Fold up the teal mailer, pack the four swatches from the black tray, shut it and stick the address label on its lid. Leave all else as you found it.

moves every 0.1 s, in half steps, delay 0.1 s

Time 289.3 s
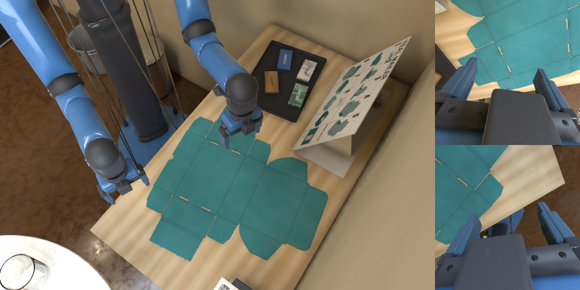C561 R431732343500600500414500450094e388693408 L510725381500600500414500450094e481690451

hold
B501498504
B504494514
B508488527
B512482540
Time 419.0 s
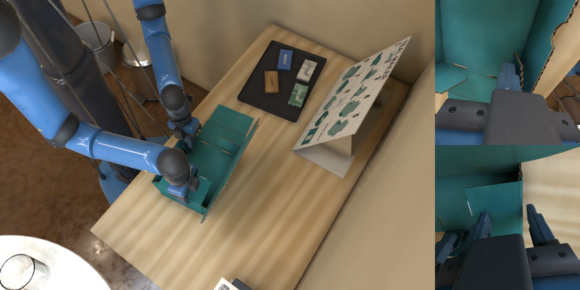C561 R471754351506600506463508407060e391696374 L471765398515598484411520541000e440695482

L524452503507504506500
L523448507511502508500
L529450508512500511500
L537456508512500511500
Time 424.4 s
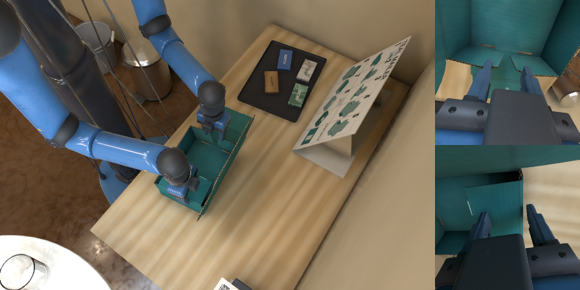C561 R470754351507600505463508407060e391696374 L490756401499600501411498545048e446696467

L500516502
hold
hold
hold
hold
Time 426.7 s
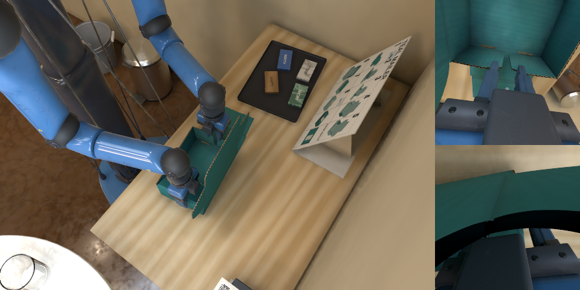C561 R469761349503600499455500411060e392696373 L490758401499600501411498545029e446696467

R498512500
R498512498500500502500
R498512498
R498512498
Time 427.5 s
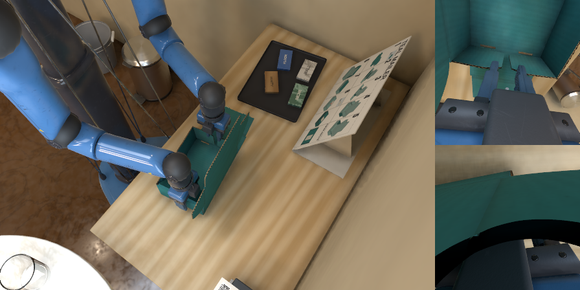C561 R469764349502600499455500411060e392696373 L490758401499600501411498545030e446696467

R495510493
R496512491
R496512491
R496510491500500500495
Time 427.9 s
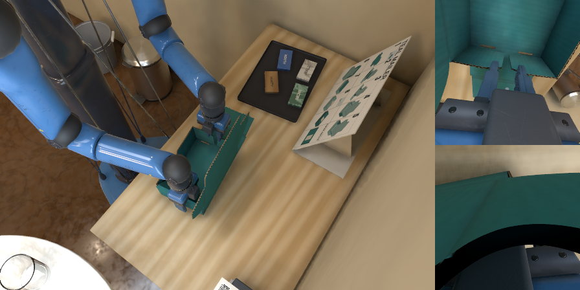C561 R468766348501600499454500411056e392696373 L490758401499600501411498545030e446696467

R496508491
R497506493498498500495
hold
R500500500500500500495
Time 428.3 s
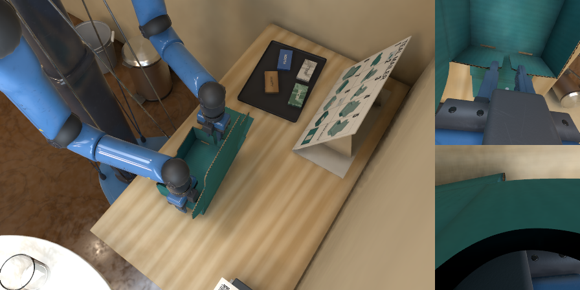C561 R467768346502600499455500411046e392696374 L490758401499600501411498545029e446696467

hold
R500500498500500500495
hold
R500500498500500500495
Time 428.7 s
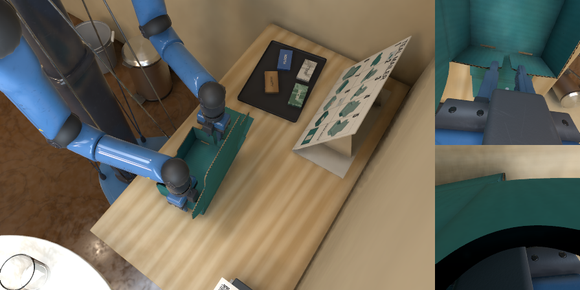C561 R467768346502600499455500411036e392696374 L490758401499600501411498545029e446696467

hold
R500500500500500500495
hold
R500500498498500502495
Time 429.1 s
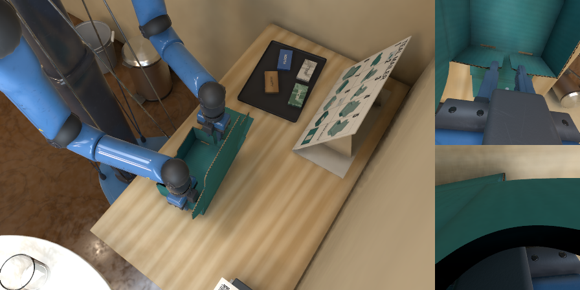C561 R467768346502600499455500411027e392696374 L490758401499600501411498545030e446696467

hold
R500500498500500500495
hold
R500500500500500500495
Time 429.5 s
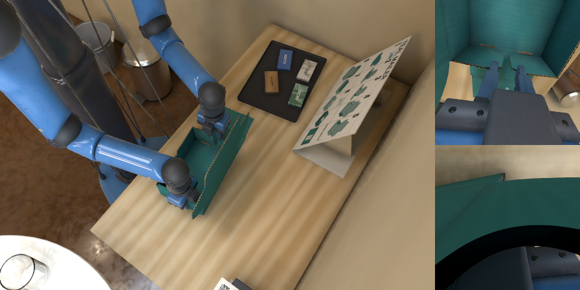C561 R467768346502600499455500411018e392696373 L490758401499600501411498545030e446696467

hold
R500500500498500502495
hold
R500500500498498500495
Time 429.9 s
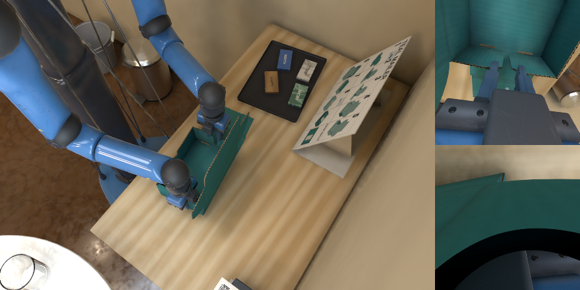C561 R467768346502600499454500411015e392696373 L490758401499600501411498545030e446696467

hold
R500502500498500502505
hold
hold
R502500500498498500507
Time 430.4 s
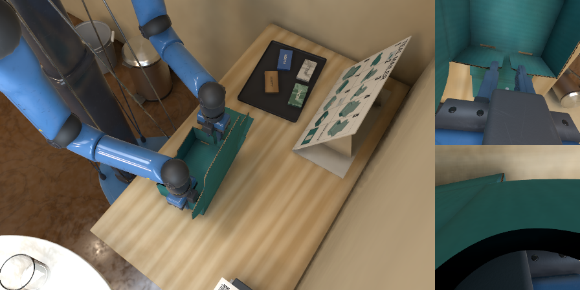C561 R467768346502600499454500411015e392696374 L490758401499600501411498545030e446696467

R502502502
hold
R502504502
R502508502
R502510502
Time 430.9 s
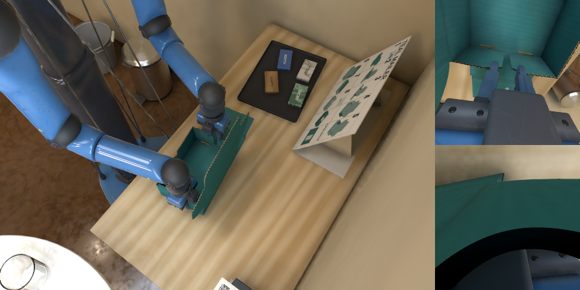C561 R467768346502600499455500411015e392696373 L490758401499600501411498545029e446696467

hold
R502512502500500502500
R502514502
R500516502
R500518502
R500520502
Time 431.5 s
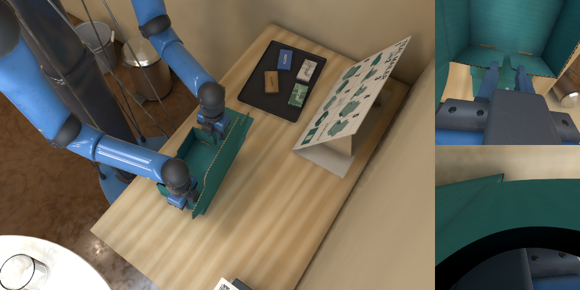C561 R467768346502600499455500411015e392696373 L489758401499600501411499545030e446696467

R500520502
hold
hold
hold
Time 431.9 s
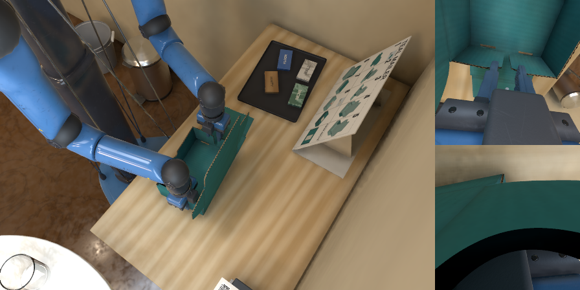C561 R467769346502600499455500411015e393696373 L490758401499600501411498545030e446696467

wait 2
R500514502500500502514
R500512500500500502508
hold
R500510500
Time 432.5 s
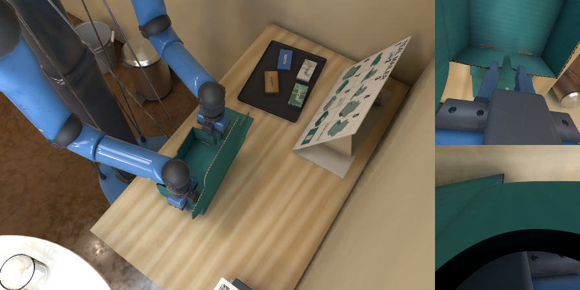C561 R467770346501600499455500411023e393696373 L490758401499600501411498545030e446696467

R500506500
R498508500
R500510498
R500512498
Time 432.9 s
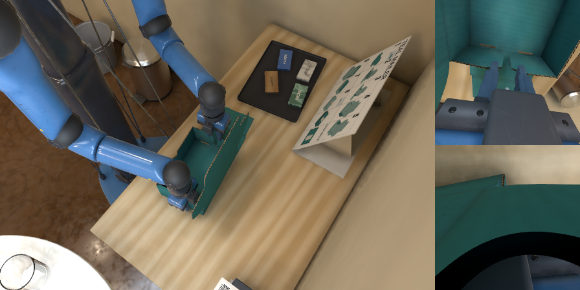C561 R467772346501600499455499411023e393696373 L490758401499600501411498545030e446696467

hold
hold
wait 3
R501500496
hold
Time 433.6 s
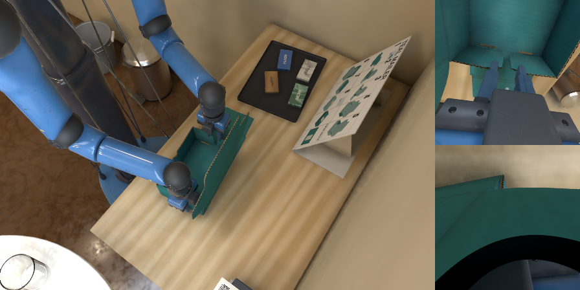C561 R467773346501600499455499411023e393696373 L490758401499600501411498545030e446696467

hold
hold
R500500498500500500477
R500498498
hold
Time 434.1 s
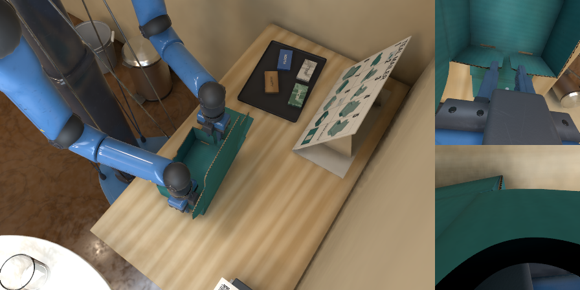C561 R467773346501600499455499411015e393696373 L490758401499600501411498545030e446696467

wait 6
R500500498500500500514
R500500498500500500505
hold
hold
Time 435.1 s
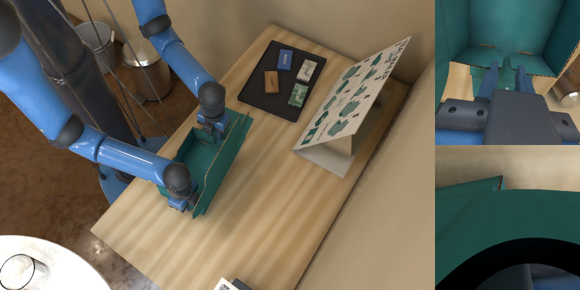C561 R467773346501600499455500411018e393696373 L490758401499600501411498545030e446696467

hold
R500500500
R500500500499500496500
R502498500496500491500
R500496498492500488500
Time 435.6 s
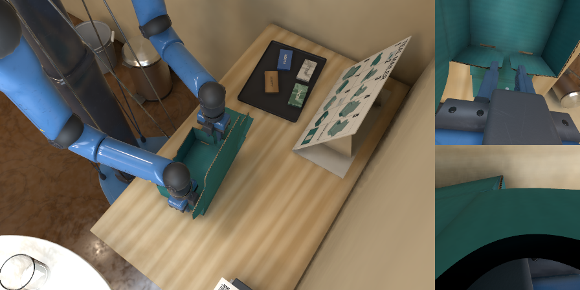C561 R467773346503600498455500411018e392696374 L490758401499600501411498545030e446696467

R500496498491498484500
R500496498492498480500
R500496498490500480500
R500496498490500480500
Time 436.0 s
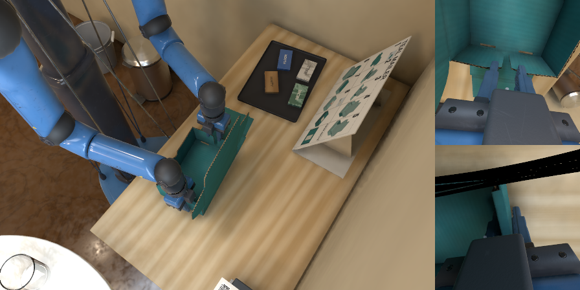C561 R468772345516598492455500411018e384695376 L490758401499600501411498545030e446696467

R500496500490500480500
R500496500489500482500
R500496498491500484500
R500496498496500489500
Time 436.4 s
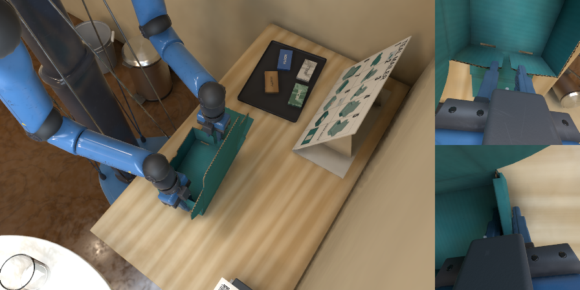C561 R468771345530594484455499411018e376694378 L490758401499600501411498545030e446696467

hold
hold
hold
R502500500500500500497
R502500502
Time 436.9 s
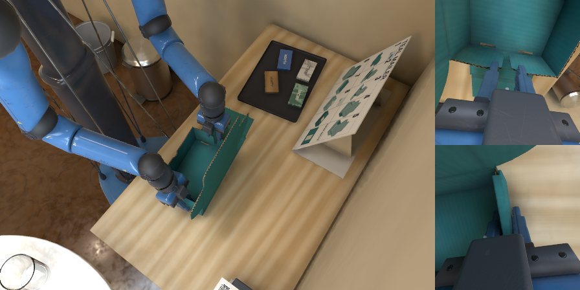C561 R468771345533593483455500411018e375693379 L490758401499600501411498545030e446696467

R502500502
R502500502500500500497
hold
R502500502500500500497
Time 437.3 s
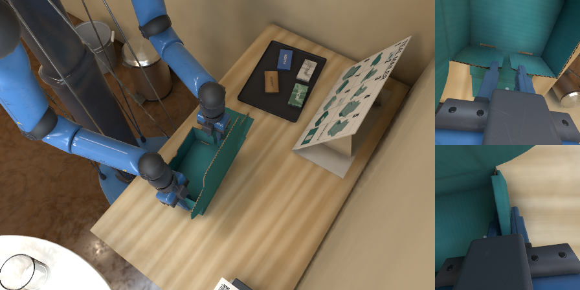C561 R468771345533593483454500411014e375693379 L489758401499600502411498545030e446696467

hold
hold
R502500502500498500497
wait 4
R502500502500498500496
R502502502500498500508
R502504502
R502506502
R500508502
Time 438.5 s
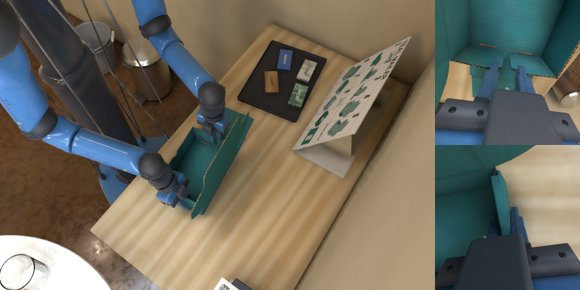C561 R468771345533593482455500411013e376693379 L489758401499600501411498545030e446696467

R500510502
R499512504
R499514504
R499514504
R502514502500498502508
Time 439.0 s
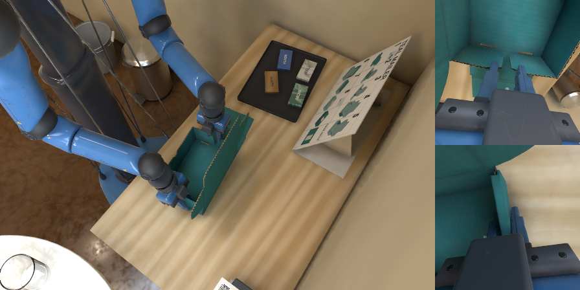C561 R468771345534592482454500411014e376693379 L489758401499600501411498545030e446696467

R502516502
hold
R499516504
R500516502
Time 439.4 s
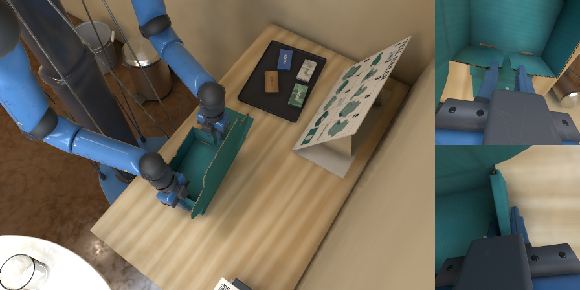C561 R468772345534592482454499411014e376693378 L489758401499600501411498545030e446696467

R500516502
R500516502
R500518502
R500518502
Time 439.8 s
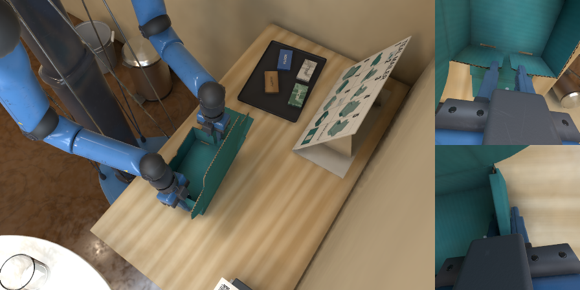C561 R468773345533593482454499411014e376694378 L489758401499600501411498545030e446696467

R500518502
hold
hold
R500514502500498498490 L500482500500500502470
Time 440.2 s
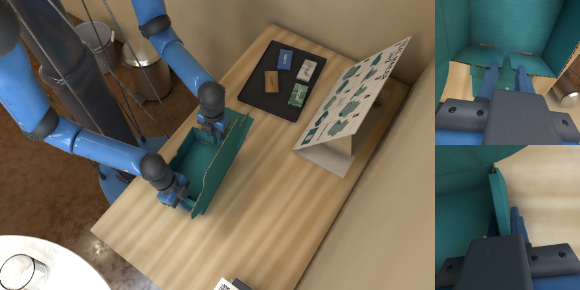C561 R468773345533593482454499411014e377694378 L489758401499600501411498545030e446696467

R500510502 L502460500
R500506502 L504460501500496502500
R500504502 L502472502500490502500
R500502502500500500500 L501480506498484502500
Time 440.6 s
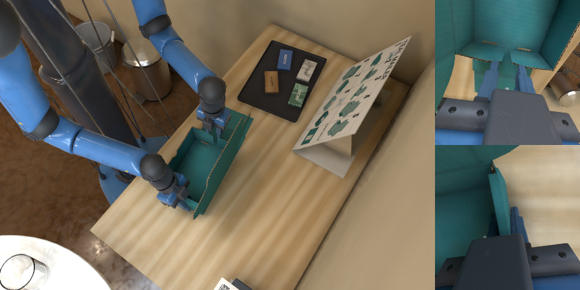C561 R468773345533593483455499411013e376694378 L490751402498600501410497543026e446696467

L504484511496478501500
L504486519496476501500
L505488526495476503500
L506490530493474503500
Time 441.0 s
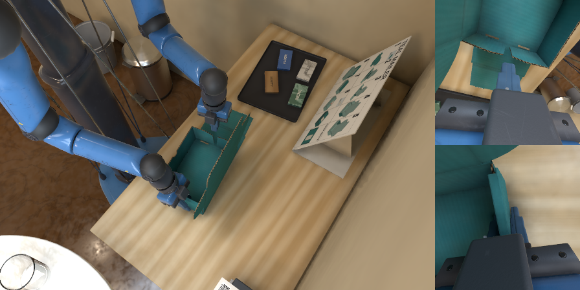C561 R468773345533593483455500411013e376694378 L490747405497600497404498528000e443696470

L510492533493472503500
R500502500502500498500 L512496533495470503500
L512498531495470505500
R500502498505500497500 L513500527494470507500
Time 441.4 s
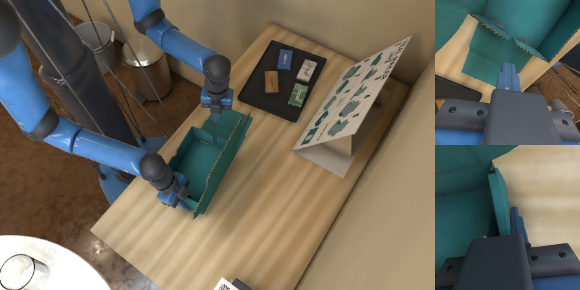C561 R468773346534593484455500411013e376693379 L493746412495600491400496506000e439696474

R500502498507500495500 L515502528494468509500
R500502500507500495500 L515500528494468509500
R500502500507500497500 L514498529496468509500
R500500500507500497500 L514500529496468511500
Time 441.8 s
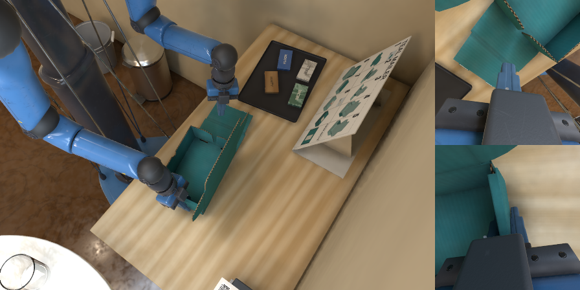C561 R468773345536593488455505411013e376693380 L496745418491598485402489482000e437696474

R500500500507500497500 L514502531494468511500
R500500500505500497500 L514502531494468511500
R500500500505500497500 L516502532494466511500
L518502532496466509500
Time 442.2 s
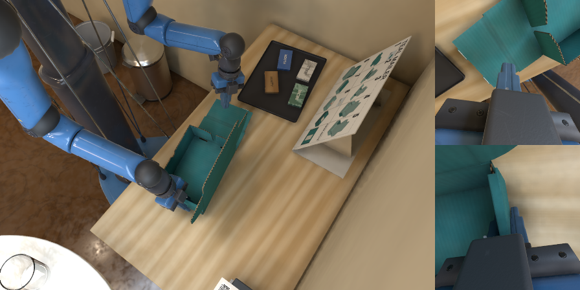C561 R468773345538592491455510411013e376693381 L499746425487597477411479460000e435696473

L518502530496468509500
L519502528494470511500
L521504527494470511500
R502500500 L525510528493472513500
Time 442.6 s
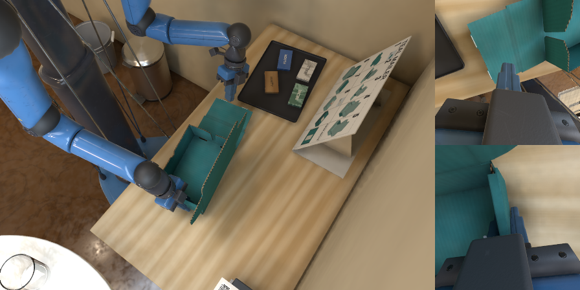C561 R468773345538592492455511411013e377693381 L503746432486594470426470440000e435696471

L527518528491474514500
L529526528491476516500
L527532528491478516500
L524536523491480514500
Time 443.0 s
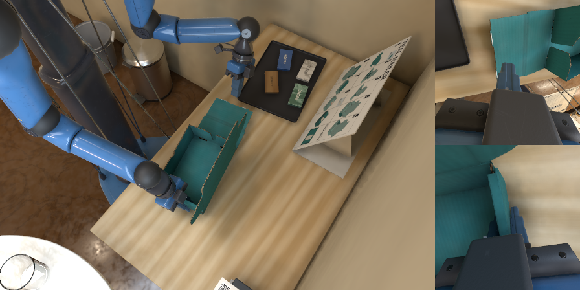C561 R468773345538592492455511411013e377693381 L509751438482590460443457430000e441696469

L521540518493480515500
L514540511493482513500
L509538504494484511500
L500538492497490505500
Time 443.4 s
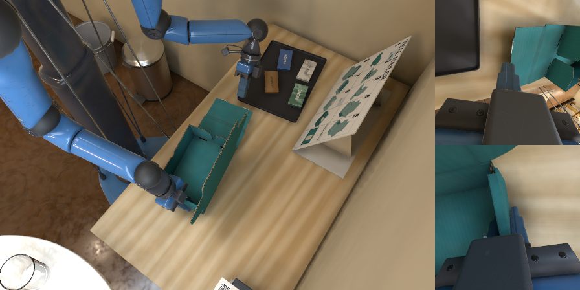C561 R468773345538592492455511411013e377693381 L513760441478585451459447426000e448696469

L493540482
L487542473
L488538471
L491522482
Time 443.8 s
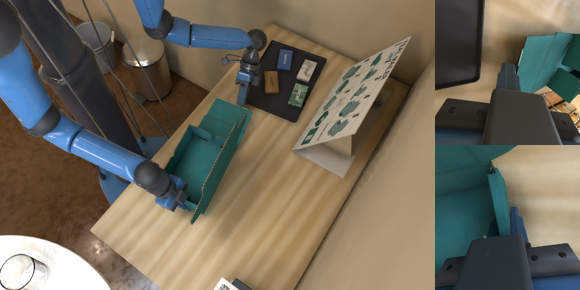C561 R468773345538592492455511411013e377693381 L512769437478584450462446425000e448696468

hold
hold
R500500500
L498500500
L495498493
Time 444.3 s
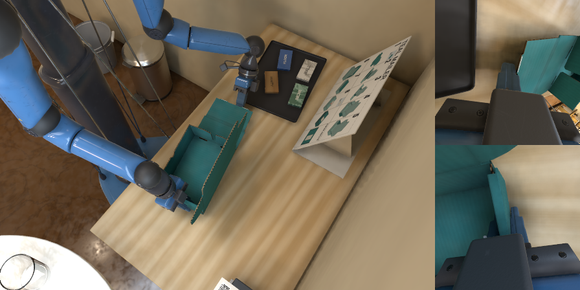C561 R468773345538592492455511411013e377693381 L511770435479584450462446425000e447696468

L492496488
L491496486
L491494486
R503500505502500498500 L491488486
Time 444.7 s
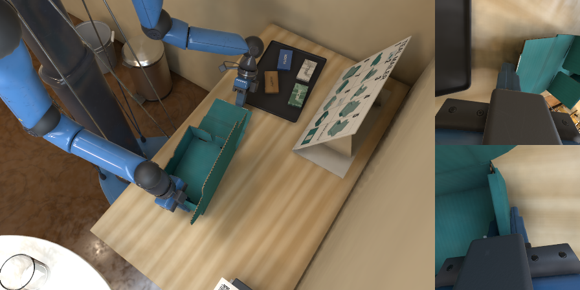C561 R468773345537592491455509411013e377693381 L510769434479584450462446425000e446696469

R503502505500500498500 L492484488
R503502507500500500500 L492480488502502500500
R503502505500500500500 L492476488
R503502505500500500500 L492474490502500498500
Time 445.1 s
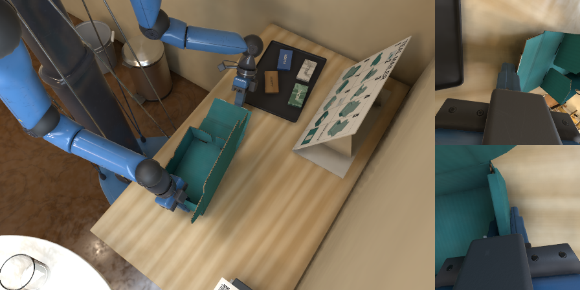C561 R468773345536593488455506411013e376693380 L509765432479585451461447424000e444696469

R503502505498500500500 L492476490504500499500
R503502505498500502500 L494476489504500499500
R504504503498500502500 L494476489505500497500
R502504502496500501500 L495476487505502497500
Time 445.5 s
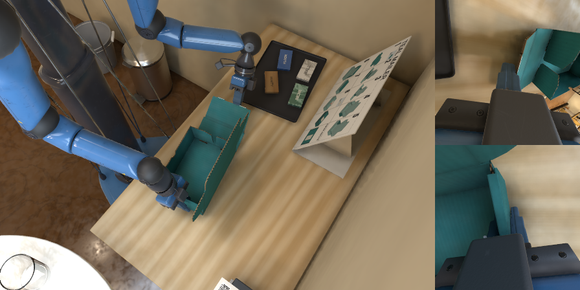C561 R468773345535593486455503411013e376693379 L508760430481587454461450423000e441696469

R500504502496500501500 L495476485505502497500
R500504500496500501500 L495474485507500497500
R500504500496500501500 L493474484507500497500
L491476482507500497500
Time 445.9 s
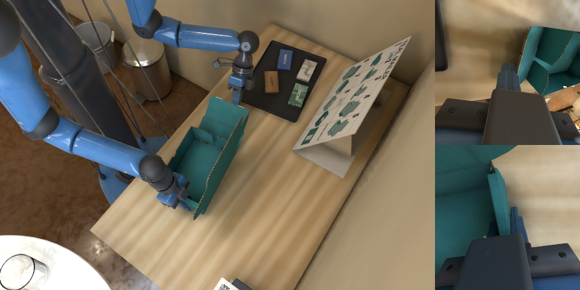C561 R468773345534593484455501411013e376694379 L506754427483589458459455421000e439696470

L490476480507500497500
L488476479505500497500
L488476479505500495500
L488476477505498495500
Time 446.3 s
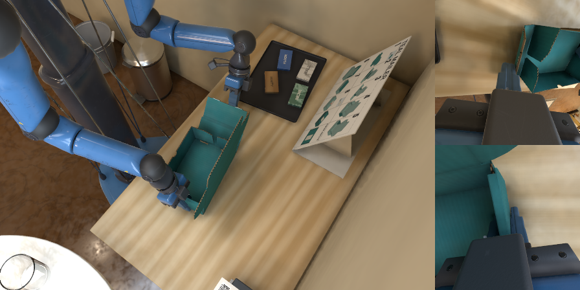C561 R468773345533593483455500411013e376694378 L504749422485592463458460418000e437696471

L489478475505498495500
L487482475505500495500
L485484472505500497500
L485484472505500497500
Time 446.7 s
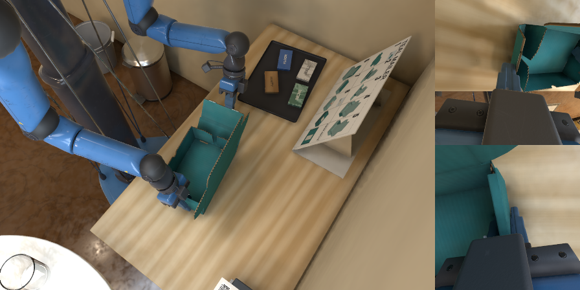C561 R468773345533593483455500411013e376694378 L501745417489594467457466416000e436696473

L486484471505500495500
L485488472505500495500
L485490472503500496500
L486492471503500496500
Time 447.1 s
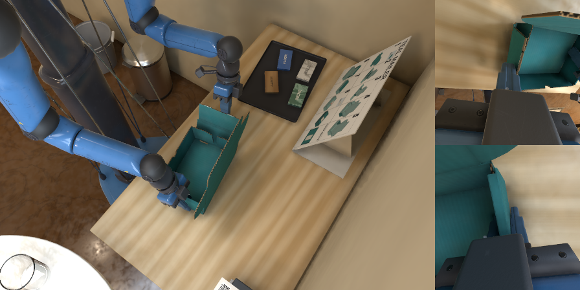C561 R468773345533593483455500411013e376694378 L498742411493595471457471415000e437696474

L486492469503500496500
L486494471503500496500
L486498471503498496500
L484498470503498496500
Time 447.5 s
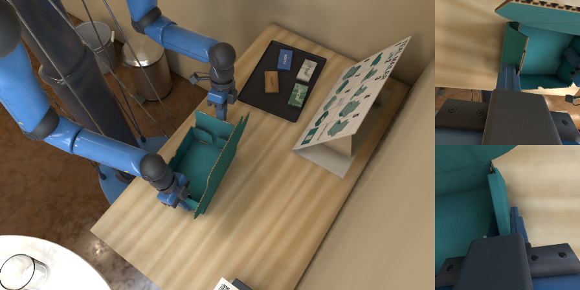C561 R468773345533593483455500411013e376694378 L495740404496596473456474414000e439696474

L484500470501500496500
L486502471501500496500
L487506473
L489510475501500496500
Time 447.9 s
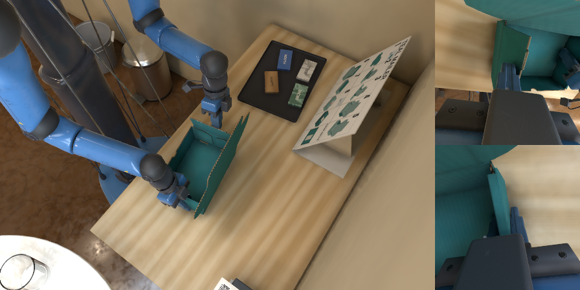C561 R468773345533593483455500411013e376694378 L491741398499597475456477413000e441696473

L488512477
L488514479501498496500
L489516482501498496500
L491518482501500496500
